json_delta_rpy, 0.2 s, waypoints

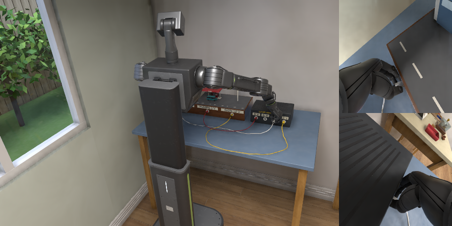R 564 -435 849, 7 25 -97, -3 -97 -25, 8, tips 12 28 104, 20 48 105, 6 49 104, -8 36 47, -18 35 42. L 555 244 849, 5 -40 -91, 20 -89 41, 6, tips 12 -28 104, 25 -46 105, 6 -49 105, -8 -36 47, -18 -35 42. Base. Camera -1128 -675 1806, 76 47 -46, 48 -87 -11

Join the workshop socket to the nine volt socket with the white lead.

{"right": {"position": {"x": 9.9, "y": 3.2, "z": -0.5}, "rotation": {"roll": 0.2, "pitch": -0.3, "yaw": 0.2}, "grip": 0.00, "thumb": {"thumb_x": 4.8, "thumb_y": 23.6, "thumb_z": -9.9}, "index": {"index_x": -2.5, "index_y": -14.2, "index_z": -6.1}, "middle": {"middle_x": -1.3, "middle_y": -9.6, "middle_z": -4.8}, "ring": {"ring_x": -0.1, "ring_y": 0.2, "ring_z": -0.2}, "little": {"little_x": 0.3, "little_y": 0.0, "little_z": 0.0}}, "left": {"position": {"x": 11.4, "y": -2.8, "z": 1.7}, "rotation": {"roll": -0.2, "pitch": -0.5, "yaw": -0.2}, "grip": 0.00, "thumb": {"thumb_x": 4.7, "thumb_y": -24.4, "thumb_z": -10.8}, "index": {"index_x": -8.0, "index_y": 11.0, "index_z": -5.0}, "middle": {"middle_x": -1.5, "middle_y": 11.5, "middle_z": -5.4}, "ring": {"ring_x": -0.1, "ring_y": -0.2, "ring_z": -0.1}, "little": {"little_x": 0.6, "little_y": 0.8, "little_z": 0.6}}, "base": {"forward": 0.2, "left": 0.0, "turn_left": 0.0}}
